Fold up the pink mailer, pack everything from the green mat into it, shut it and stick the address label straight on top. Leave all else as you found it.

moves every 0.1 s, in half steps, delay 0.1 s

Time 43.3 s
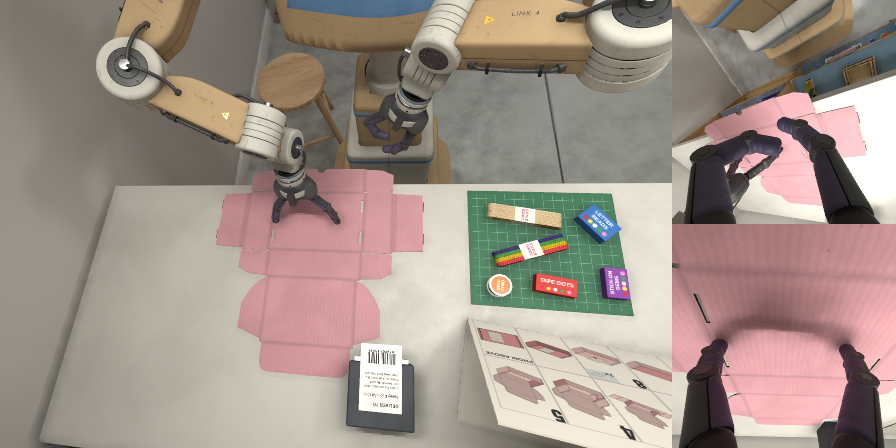C568 R458690320498597474600500492126t500425646i500575646e413597348 L506667350470595498585526455000t500500646i500489608e572584327

Ri500488504 L482524512504464511500
L482526512505462509500
L482524512503464508500
L481524514503464508500
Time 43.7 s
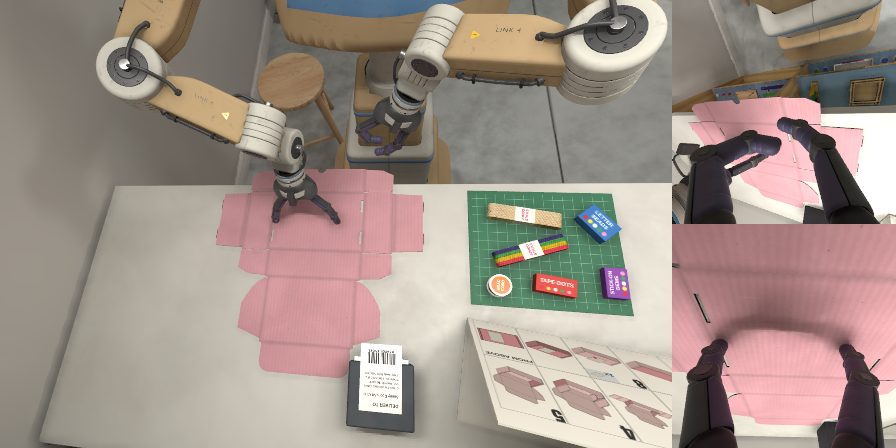C568 R458690320498597474600500492126t500425646i500574647e413597348 L502672352465593492592533480000t500500646i500489608e569592329

L481524514502462510500
L481524514502462510500
Rt500510503i500487504 L482526512502464510500
L482524512503464508500
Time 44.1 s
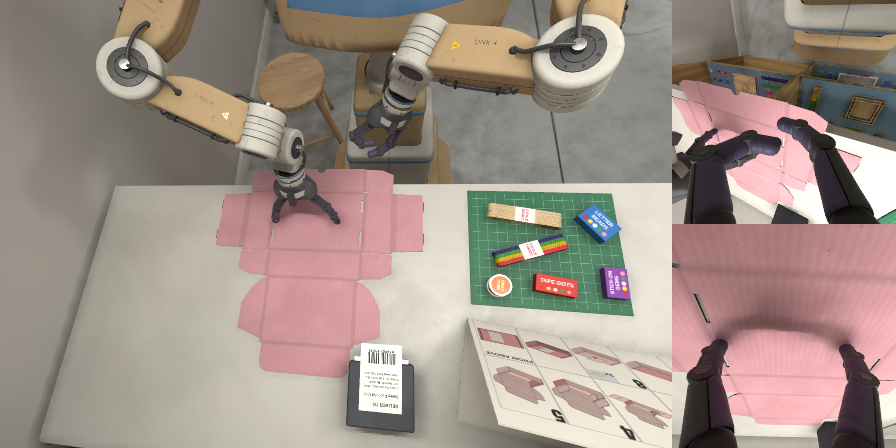C568 R458690320498597474600500492126t500425646i500574647e413597348 L497678354463591485592539505000t500500646i500489608e564599332

L482524512503464508500
L482524512503464508500
L484524513502462510500
L484530511503468508500e480532522
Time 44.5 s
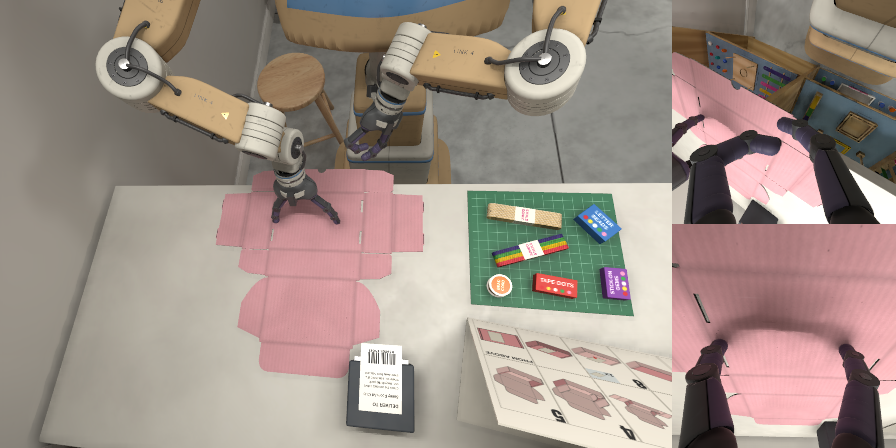C568 R458690320498597474600500493126t500425646i500574647e413597348 L493683355462590477585543529000t500500646i500489608e559606336

L486546507500482504500
L483556499
L476552490
R500506504 L473536482
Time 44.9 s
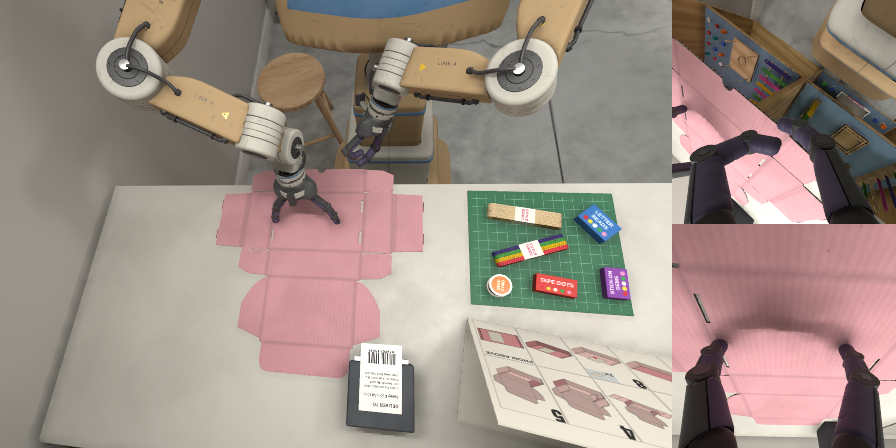C568 R458690320498597474600500493126t500425646i500574647e413597348 L490692356464589472578545543000t500500646i500489608e556613341

L475520478
R500508504 L484506482
L493500491
hold
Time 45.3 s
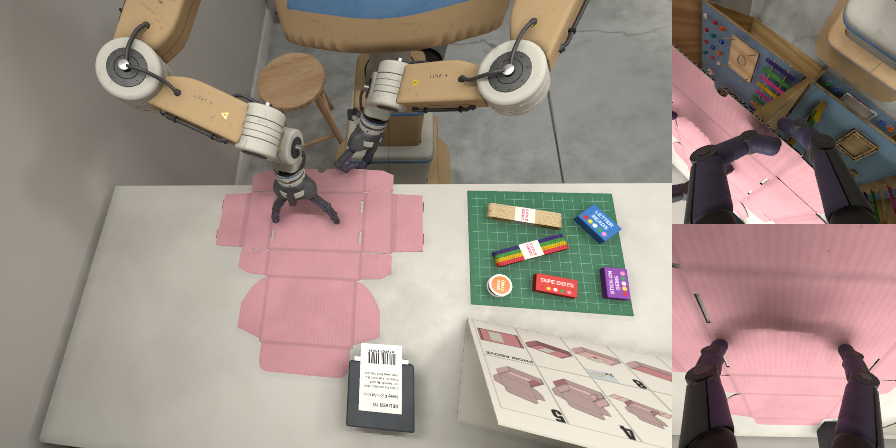C568 R458690320498597474600500493126t500425646i500573647e412597348 L485698352463589472578545542000t500500646i500489608e555614342

hold
Rt500510504
hold
Ri500489503
L501496503
Rt500509503
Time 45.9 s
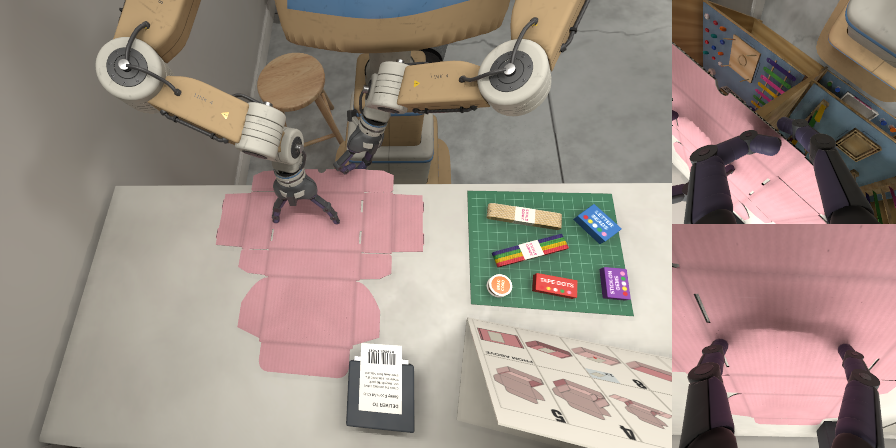C568 R458690320498597474600500493126t500425646i500573647e412597348 L485698352463589472578546542000t500500646i500489608e555614342

L501496503
Ri500490504
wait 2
Rt500508503 L497496497e495490498
L493492495
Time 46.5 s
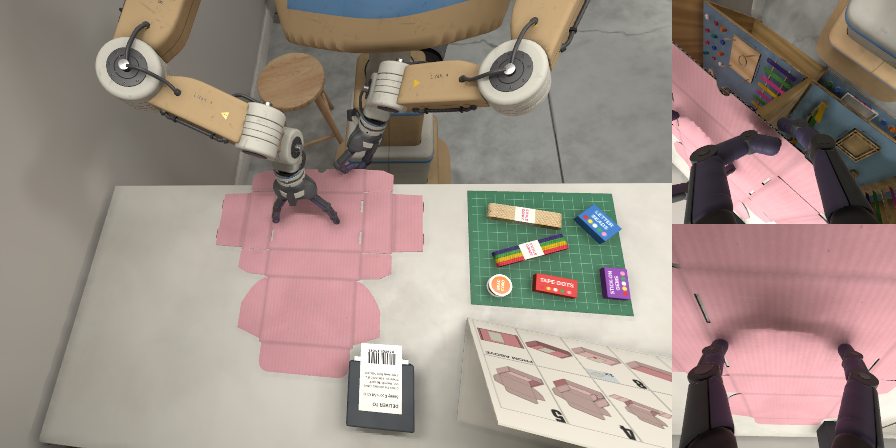C568 R458690320498597474600500493126t500425646i500573647e412597348 L485698352463589473578546542000t500500646i500489608e555614342

Ri500491503 L493484495
L498478499
L502472501
Rt500507502 L504468502
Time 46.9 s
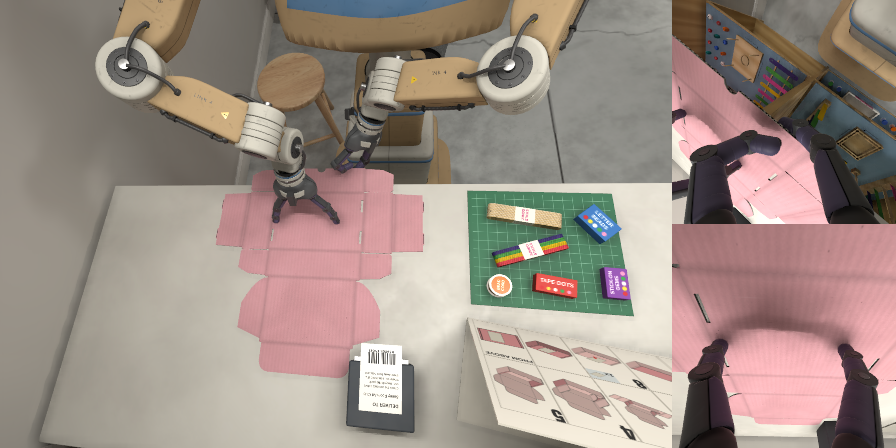C568 R458690320498597474600500493126t500425646i500573647e412597348 L483695351463589473578546542000t500501646i500489608e554612341

L504468500
Ri500492502 L503466497t500498499
L501466494t500497499
R500508504 L499466493t500496498
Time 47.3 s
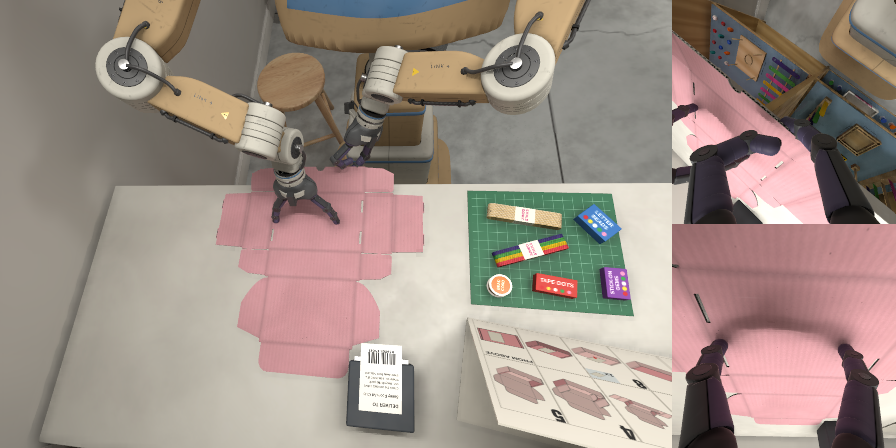C568 R458690320498597474600500492126t500425646i500573647e412597348 L484689350463589473578546542000t500503647i500489608e554610340

L500468491t500495498
L499470487t500494497
Rt500506503 L499472482t500492497e501476487
Ri500493503 L500474480t500491496
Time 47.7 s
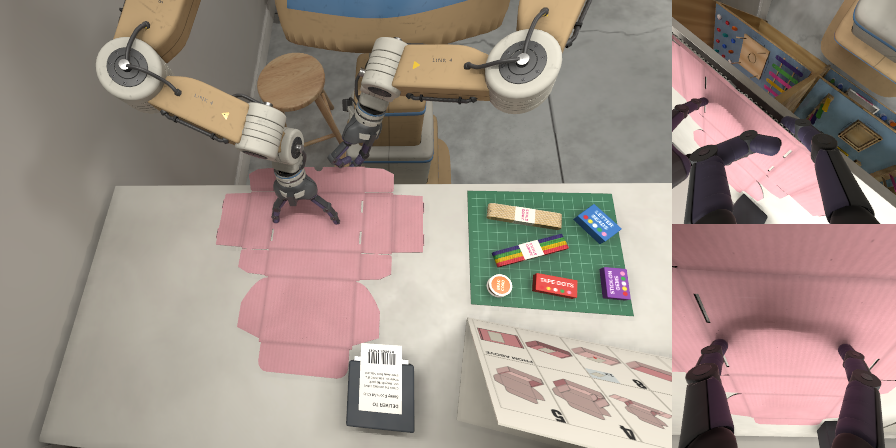C568 R458690320498597474600500492126t500425646i500573646e413597348 L483684348463589473578546542000t500504648i500489608e554607338

L501476478
Rt500506502 L499480478t500491495
L498484475t500491495
L499486473t500491495
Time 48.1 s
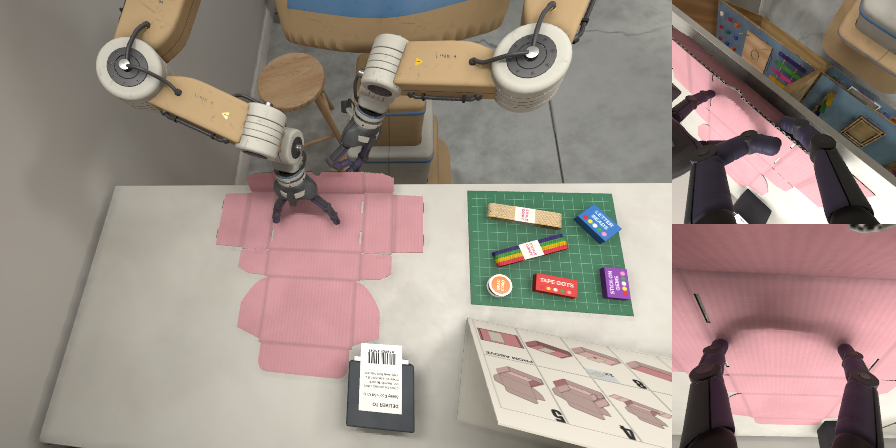C568 R458690320498597474600500492126t500425646i500573647e413597348 L483680344463589473579546542000t500502647i500489608e555604337

L498486475
Rt500505501i500494502 L497488477t500492495
L500494480t500493496
L501498483
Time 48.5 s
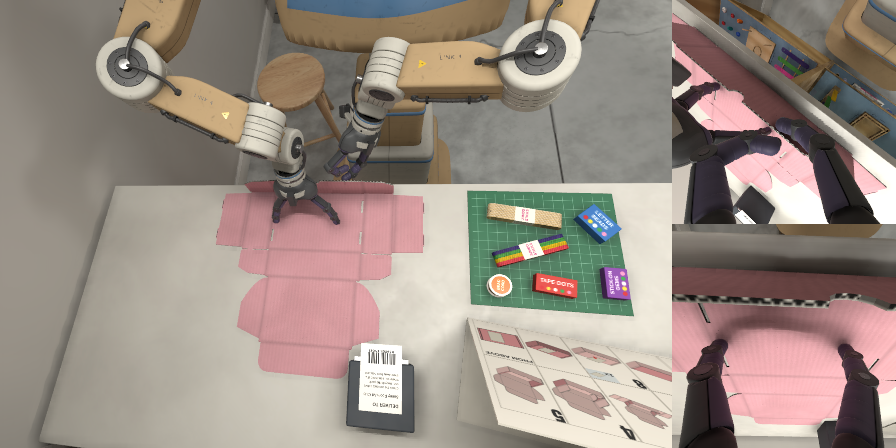C568 R458690320498596474600500492126t500425646i500573647e413597348 L482678339463589473578546542000t500498645i500489608e556602335

Rt500505502 Lt500496498
Ri500494502
Ri500495502 Lt500497499
Lt500498499
hold
Lt500499499
hold
Lt500500499
Lt500499500
R500508504500498500500t500506503i500496502 L504498506t500500501
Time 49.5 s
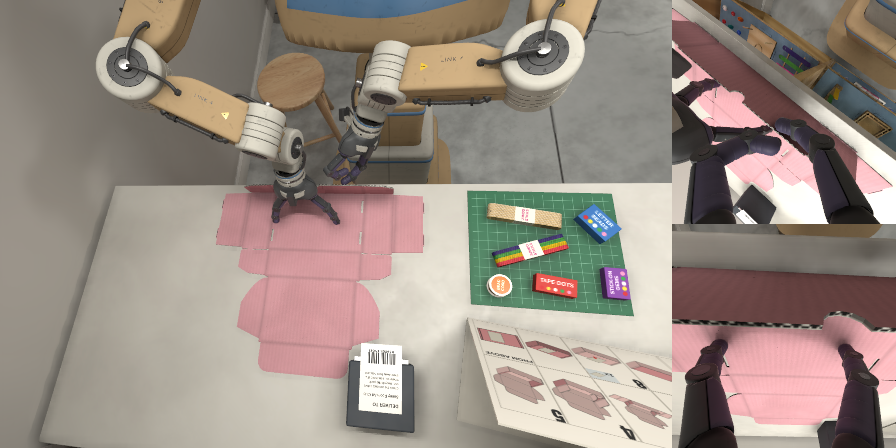C568 R458690320498597474600500492126t500425646i500573647e413597348 L482678337463589473578546542000t500498645i500489608e557601335

L505498513t500500501
L506502520t500501500
Ri500496501 L507506525t500501500
R500508504 L505510528t500502501
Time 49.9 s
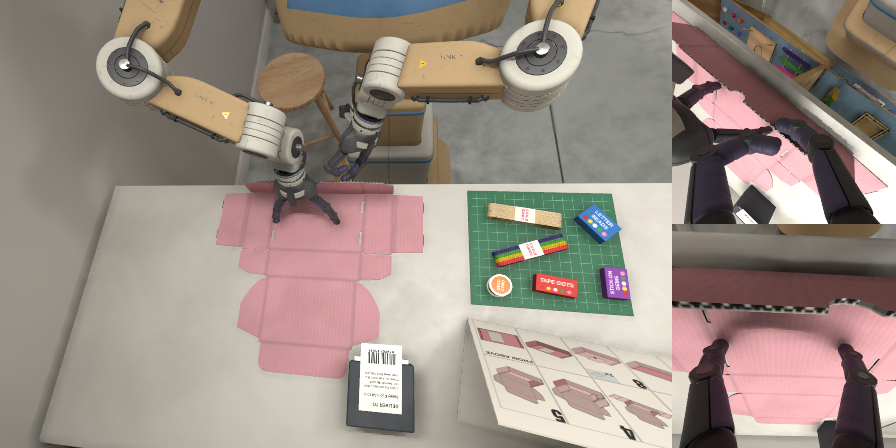C568 R458690320498596473600500492126t500426647i500573647e413597348 L483678340463589473578546542000t500498645i500489608e556602335

L502512529t500502501
Rt500505501 L503512528t500502501e491508507
Rt500504501 L503510523
L502506516
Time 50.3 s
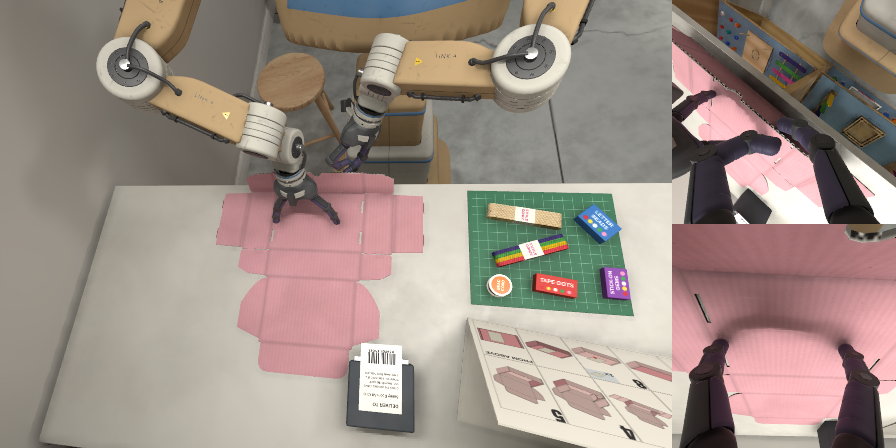C568 R458690320497596474600500492126t500426647i500574647e413597348 L483680345463589472578546542000t500500646i500489608e554604337

Ri500496501
hold
hold
hold
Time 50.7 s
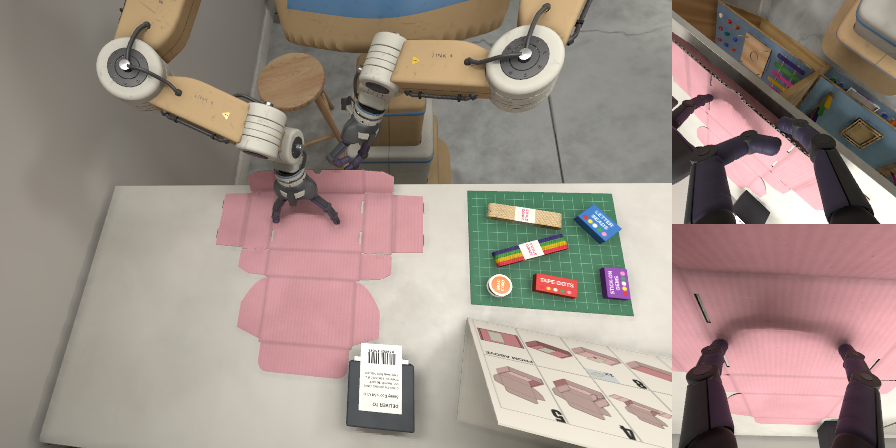C568 R458690320497596474600500492126t500425646i500574646e413597348 L483682347463589472578546542000t500501646i500489608e554605338

Ri500497502 L500490489
L501482478
L500478470t500499500
L502482466
L501490463t500498499
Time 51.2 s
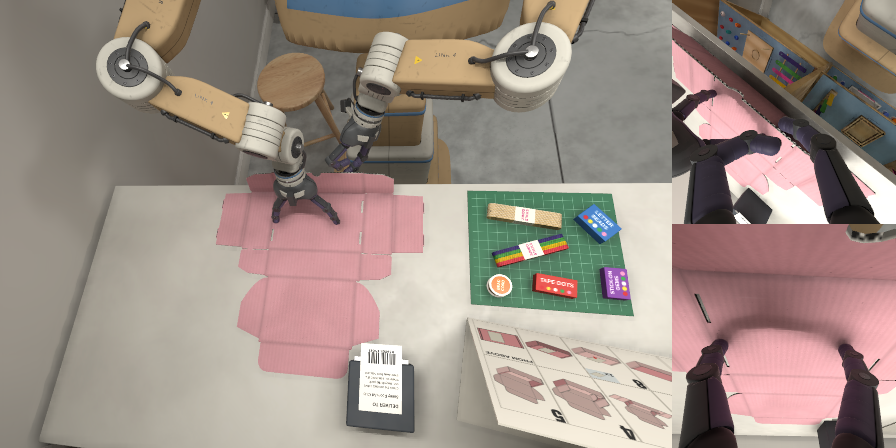C568 R458690320498596474600500492126t500426646i500574647e413597348 L483679343463589473578546542000t500502647i500489608e555603336

L499498462t500497499
Ri500497501 L498500464t500497499
L500502465
L500506470t500497498
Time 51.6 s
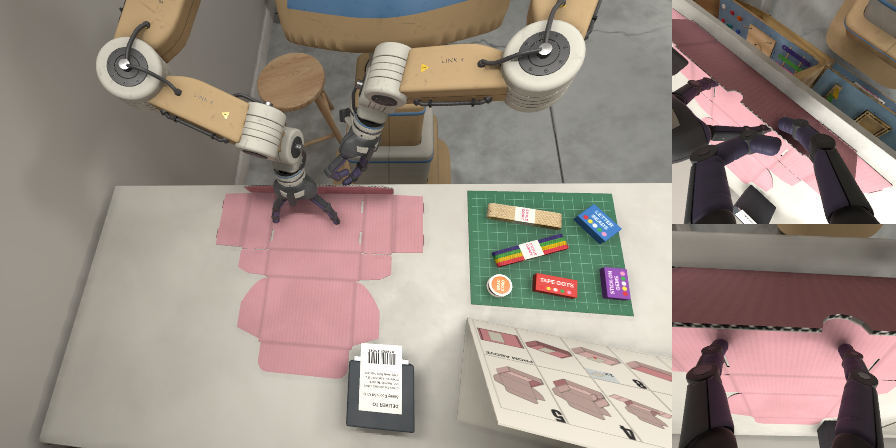C568 R458690320498596473600500492126t500426646i500574647e413597348 L483678336463589473579545542000t500501647i500489608e557602335

L500508474
L500510480e503498497
L500510485
Rt500505502 L500506491
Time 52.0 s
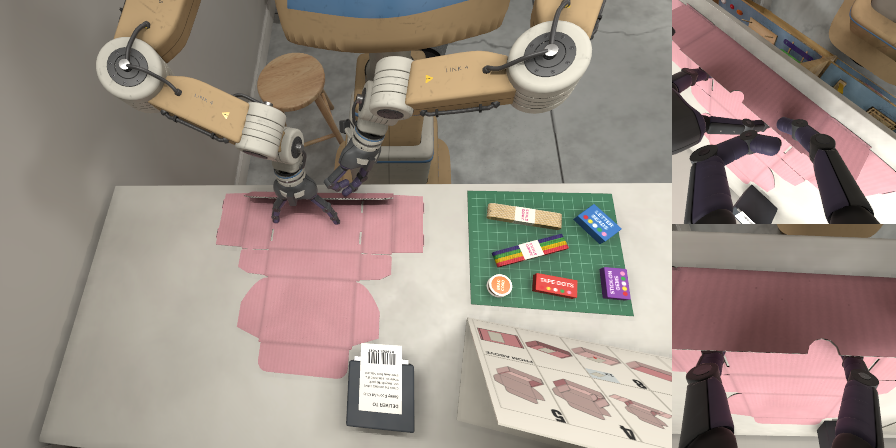C568 R458690320498596473600500492126t500426646i500574647e413597348 L482680331463589473579545542000t500499646i500489608e559602334

hold
Ri500498500
hold
hold
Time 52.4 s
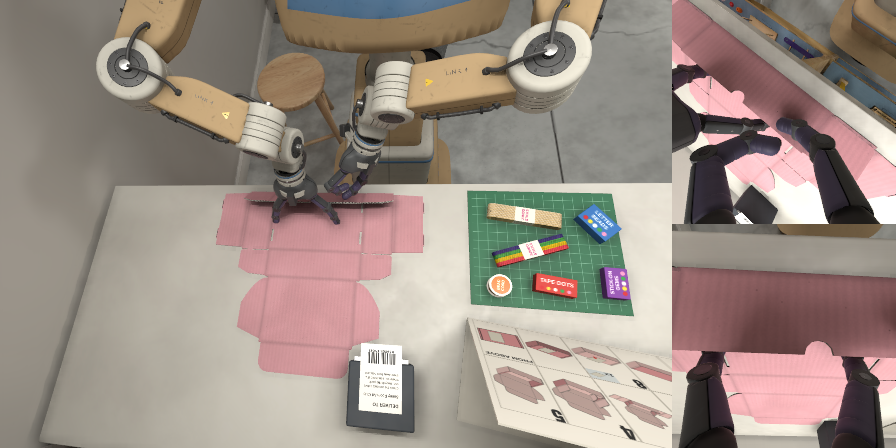C568 R458690320498596474600500492126t500425646i500574646e413597348 L482681330463589473578546542000t500499645i500489608e559602334

Lt500500501
hold
hold
Ri500497502 L501496507t500501501
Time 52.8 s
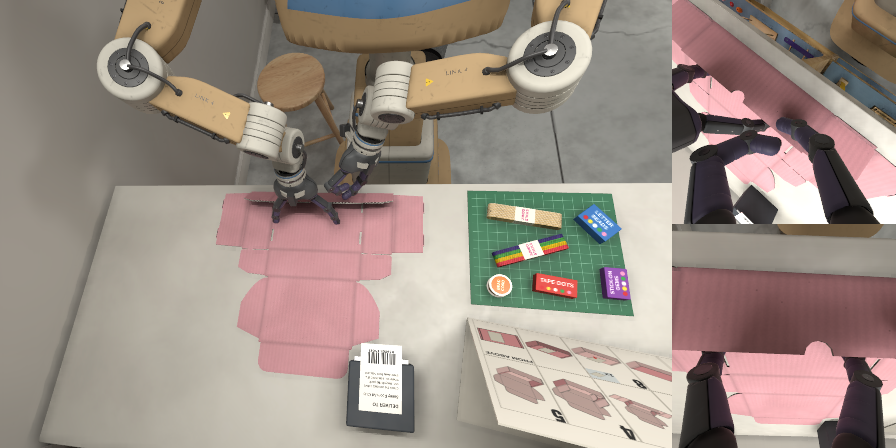C568 R458690320497596474600501492126t500426646i500574646e413597348 L482681330463589473578546542000t500499646i500489608e559602334

L502492512
L502490520
L504490526t500502501
L503490532
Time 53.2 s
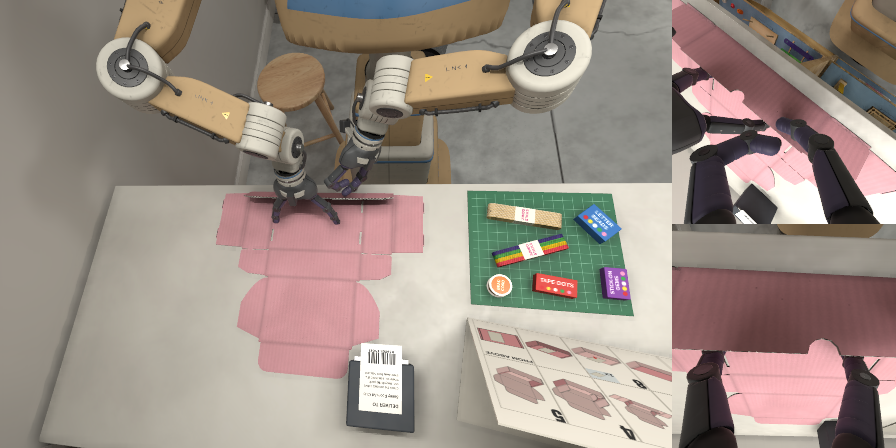C568 R458690320498596474600500492126t500426646i500574647e413597348 L482680332463589472578546542000t500498646i500489608e558601334

Ri500498501 L503492532t500503501
L503494532
L503498532
L504502530t500501500
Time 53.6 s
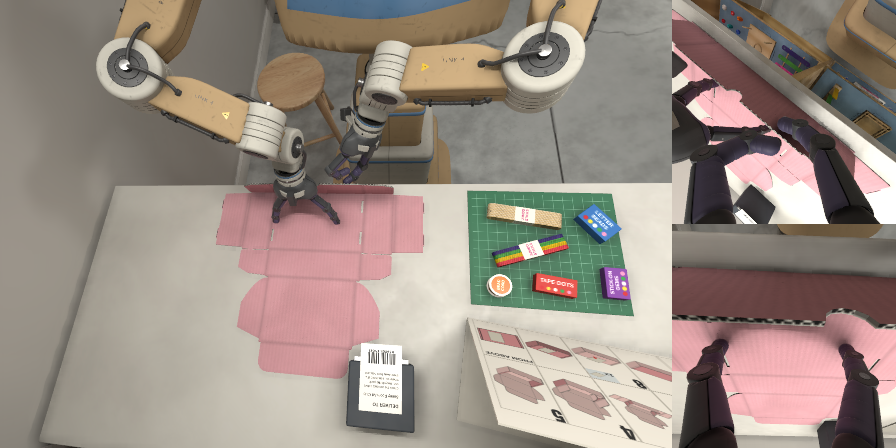C568 R458690320497596474600500492126t500426646i500574647e413597348 L483678339463589472578546542000t500501647i500489608e557602335

L504504526
L504502517
Lt500499500
hold
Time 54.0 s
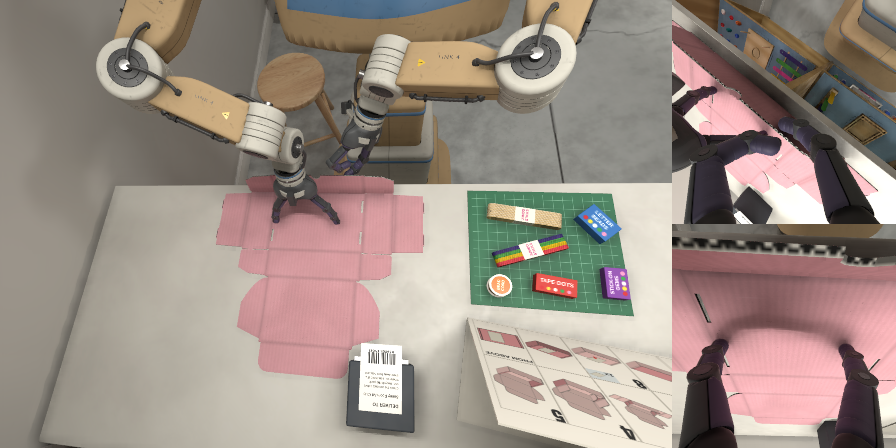C568 R458690320497596474600500492126t500426646i500574647e413597348 L483679343463589472578546542000t500501647i500489608e556604336

hold
Rt500504502 Lt500499499
hold
Lt500499499
Rt500504501i500498500
L501498503
Rt500503501 L505502513t500499500
L510504522e499502502
L515500526
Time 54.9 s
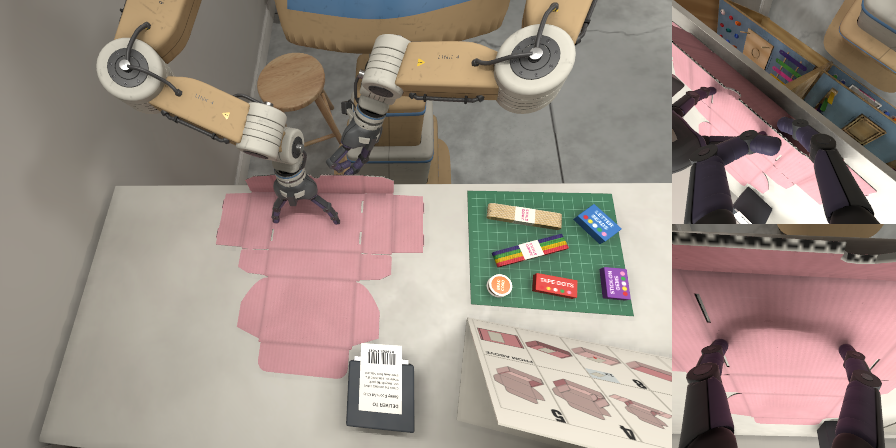C568 R458690320497596474600501492126t500425646i500574646e413597348 L484680343463589473578546542000t500500646i500489608e556604336

Ri500498501 L518490523
L522474514
R500506504t500503501 L523460501
R500502504 L523456493e511456481
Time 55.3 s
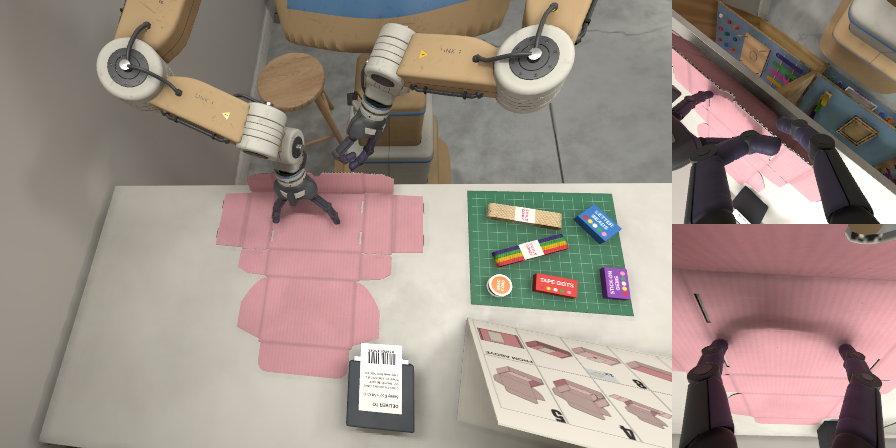C568 R458690320497596474600500492126t500425646i500574646e413597348 L487678348463589472578546542000t500499646i500489608e556604336

R498496504 L524460484502504496500e515444476
R500492504 L525470472505510493500
R501488503 L528482462507514490500
R503488503496500500500i500501500 L531488454507518490500
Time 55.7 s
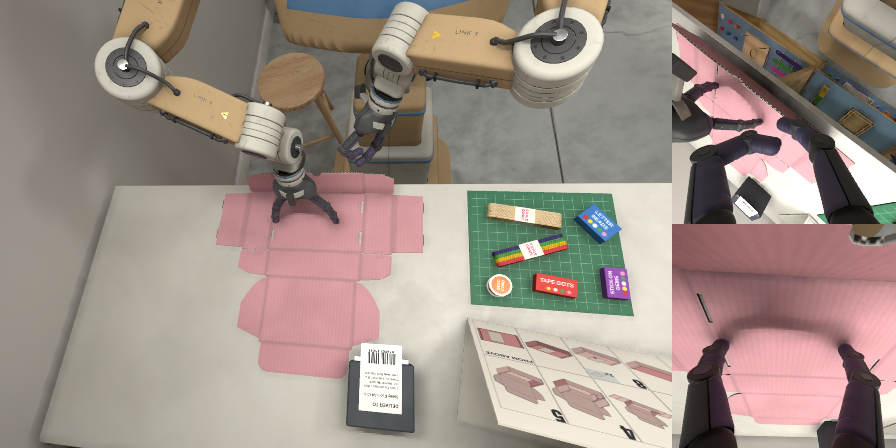C568 R457690320498597474600500493126t500427647i500573647e412596348 L492671344464590475580544540000t500499646i500489608e559595332

R504492506493500501500t500498500 L533490455507518490500
R504496511491500500500t500498499 L533490453508518491500
R503498512488500502500t500498499 L532490453508518491500
R503498514487500501500 L530490452507520490500
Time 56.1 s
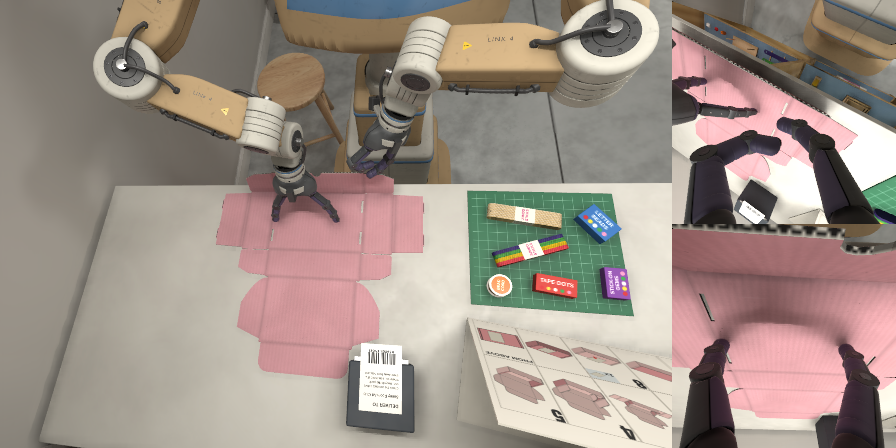C568 R458688321498595470600500493126t500426647i500574647e412596348 L498669335468593484588536532000t500499646i500489608e569591328

R503496514485500500500 L529492454507518490500
R501496513487500501500 L529494454506516492500e518476495
R503498514486500503500 L528496456506516492500
R503498512486500503500 L523504453
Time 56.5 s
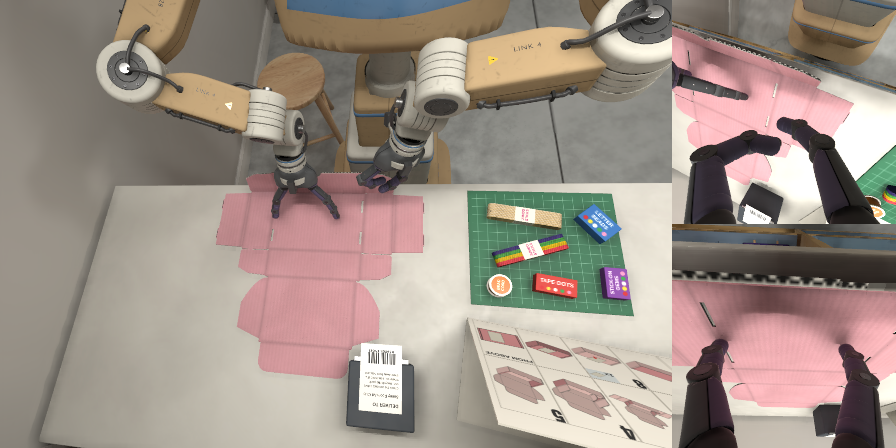C568 R458688323497592461600500493126t500426646i500574647e411598349 L504668325473596492593528522000t500499646i500489608e575587327

R503498512486500503500 L515516450
R501498513487500501500 L512524453500500500500
R503498514487500501500 L508526456
R502498512484500502500 L509526454
